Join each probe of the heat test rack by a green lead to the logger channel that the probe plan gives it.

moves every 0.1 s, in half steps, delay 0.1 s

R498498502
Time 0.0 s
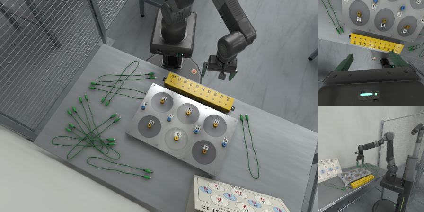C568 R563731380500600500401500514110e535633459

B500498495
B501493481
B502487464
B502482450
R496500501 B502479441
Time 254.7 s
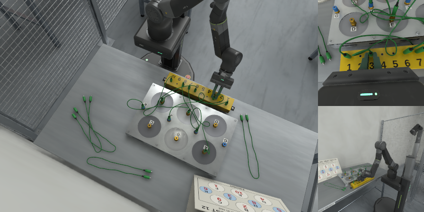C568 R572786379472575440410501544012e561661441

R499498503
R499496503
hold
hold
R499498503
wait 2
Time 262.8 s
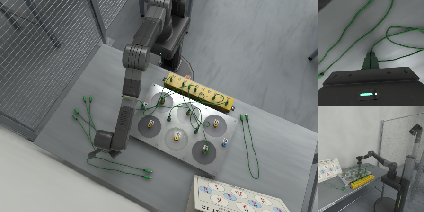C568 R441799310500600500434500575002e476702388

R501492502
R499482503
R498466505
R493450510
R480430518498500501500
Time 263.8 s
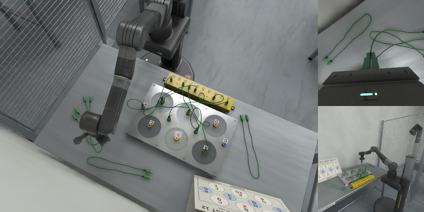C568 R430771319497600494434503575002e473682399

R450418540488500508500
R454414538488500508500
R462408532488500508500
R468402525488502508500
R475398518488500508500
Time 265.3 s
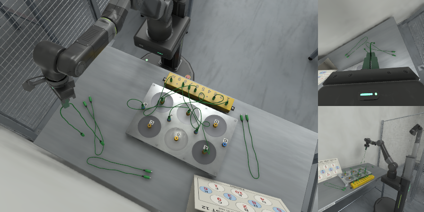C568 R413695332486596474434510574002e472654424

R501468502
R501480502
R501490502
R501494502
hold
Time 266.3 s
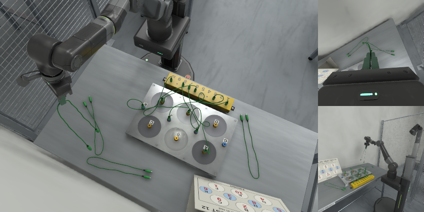C568 R413690332486596474434510574002e471655422

hold
hold
hold
hold
hold
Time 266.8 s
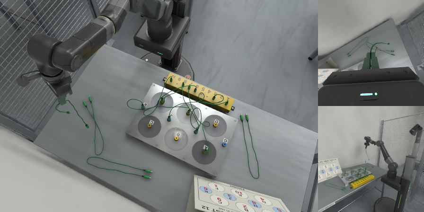C568 R413690332486596474434510574002e471655422

hold
hold
hold
hold
hold
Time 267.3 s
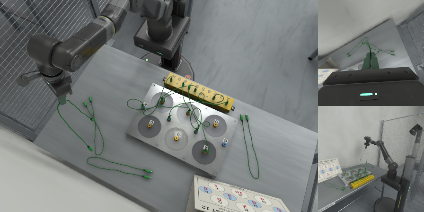C568 R413690332486596474434510574002e471655422

hold
hold
hold
hold
hold
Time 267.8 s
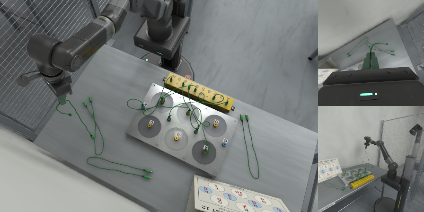C568 R413690332486596474434510574002e471655422

hold
hold
hold
hold
hold
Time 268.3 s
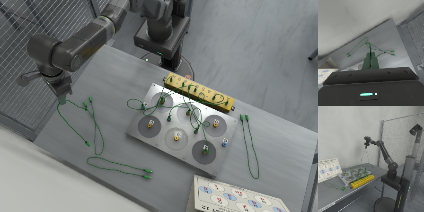C568 R413690332486596474434510574002e471655422

hold
hold
hold
hold
hold
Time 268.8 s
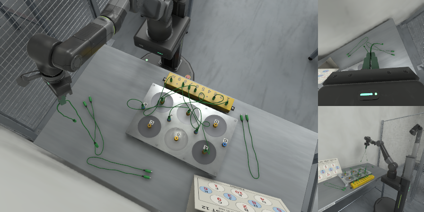C568 R413690332486596474434510574002e471655422

hold
hold
hold
hold
hold
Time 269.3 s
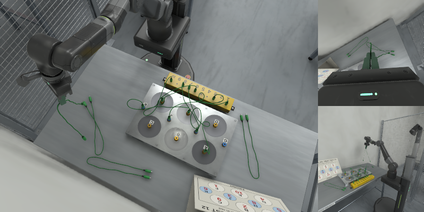C568 R413690332486596474434510574002e471655422

hold
hold
hold
hold
hold
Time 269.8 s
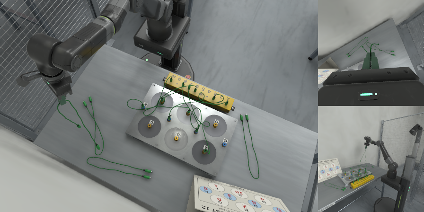C568 R413690332486596474434510574002e471655422

hold
hold
hold
hold
hold
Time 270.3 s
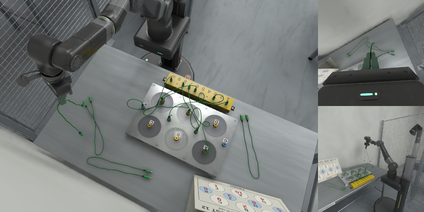C568 R413690332486596474434510574002e471655422

hold
hold
hold
hold
hold
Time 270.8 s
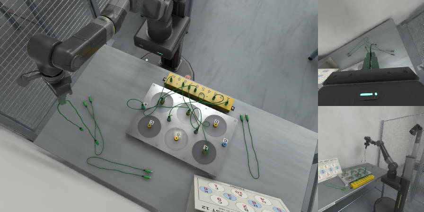C568 R413690332486596474434510574002e471655422

hold
hold
hold
hold
hold
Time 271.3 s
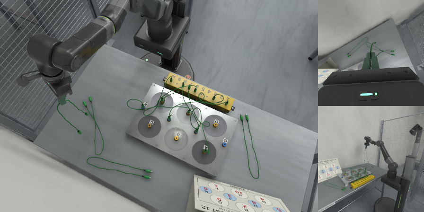C568 R413690332486596474434510574002e471655422

hold
hold
hold
hold
hold
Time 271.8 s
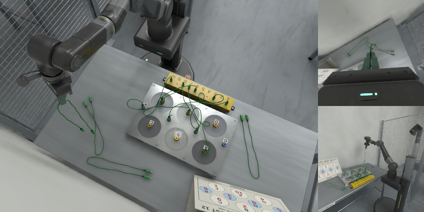C568 R413690332486596474434510574002e471655422

hold
hold
hold
hold
R507500510
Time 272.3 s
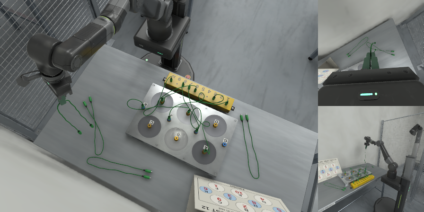C568 R413690332486596474434510574002e471655422

R514504518
R528506529
R540510541500496500500
R553514555501492502500
R562518566501490502500
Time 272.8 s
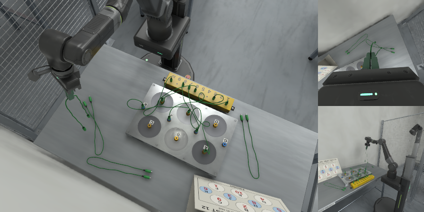C568 R420692339486595474432510573002e476648431

R569520572501488502500
R570522574503486501500
R568524573503486501500
R565524572501486502500
R566526574501486502500
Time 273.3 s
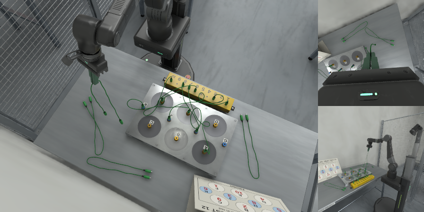C568 R441700360487595473423508563002e490633458

R565526576503486501500
R562528575503486501500
R558532577501486502500
R548540579502486504500
R531544578502486504500
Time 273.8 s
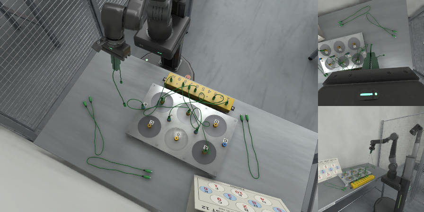C568 R456708379489595472415506553002e497629476

R492550565504486505500
R454554553505490506500
R428550545506494508500
R418542543506498508500
R416540542505500506500
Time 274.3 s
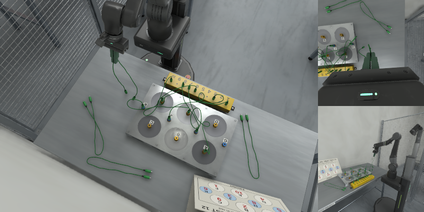C568 R447722395486596474410499544002e498629484

R415542540505500506500
R417544539507502506500
R419548540508502503500
R421552540510500502500
R423556539509502500500
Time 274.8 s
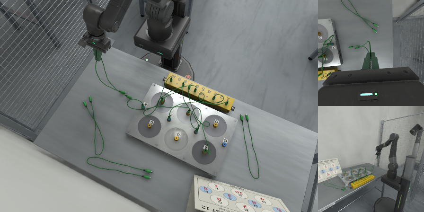C568 R422736407483597481411493544002e489630473

R429562536510502498500
R432566535510500498500
R438570532511500495500
R444574532510502493500
R449580529509500491500
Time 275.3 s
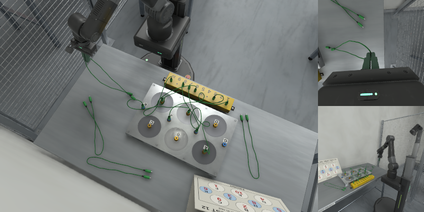C568 R404755417488599490411493544002e471636459

R455582527509500491500
R460586522509500490500
R468590521509500490500
R475592518507500492500
R482592513506500493500
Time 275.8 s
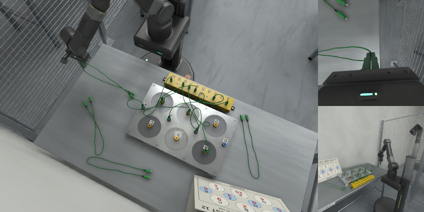C568 R393780423498600499410499544002e449650447

R489578509
R495562504
R501544502500500500500
R503532501
R501518502
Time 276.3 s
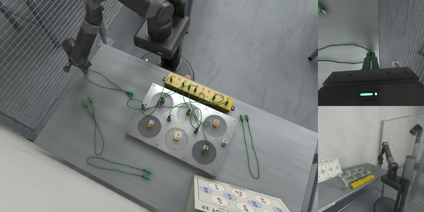C568 R391796424500600500410500544002e440659441

R503510501
R503504501
hold
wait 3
R502498499
R504498498
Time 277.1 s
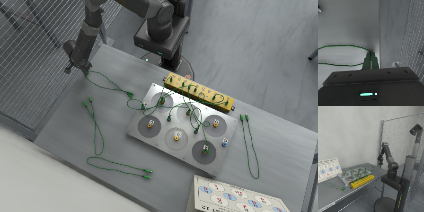C568 R391799424500600500410500544002e438661440

hold
hold
hold
R503498501500500500523
hold
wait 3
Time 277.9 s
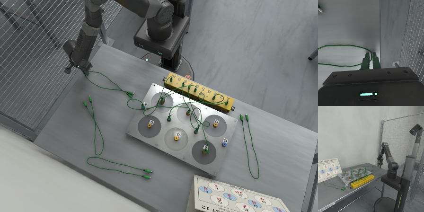C568 R392799424500600500410500544025e438661440

hold
R503484501499500503492
R502458499496500506500
R511432495493498508500
R524412489491492510500
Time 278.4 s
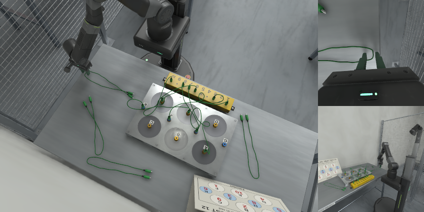C568 R392795424498600499410499544025e441658442

R537420484493482510500
R545454482498468505500
R545486484503460501500
R544498485504456500500
R542500486504456500500
